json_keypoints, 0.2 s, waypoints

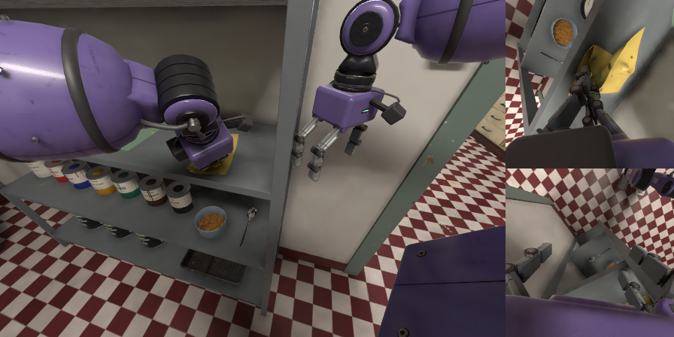R 436 -361 971, 0 0 -100, 0 100 0, 128. L 596 -139 952, 53 -21 -82, 85 13 51, 0. Camera 214 -41 1232, 68 -38 -62, -48 -87 0
{"right": {"points": [435.7, -361.4, 1091.1, 435.7, -435.4, 971.1, 435.9, -287.5, 971.0]}, "left": {"points": [532.2, -114.4, 1050.8, 604.6, -138.0, 957.4, 587.6, -140.6, 947.1]}}

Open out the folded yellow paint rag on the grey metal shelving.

{"right": {"points": [435.6, -361.4, 1091.0, 435.6, -435.5, 971.0, 435.8, -287.5, 971.0]}, "left": {"points": [531.9, -112.7, 1053.2, 613.7, -137.0, 966.1, 577.2, -143.0, 944.1]}}
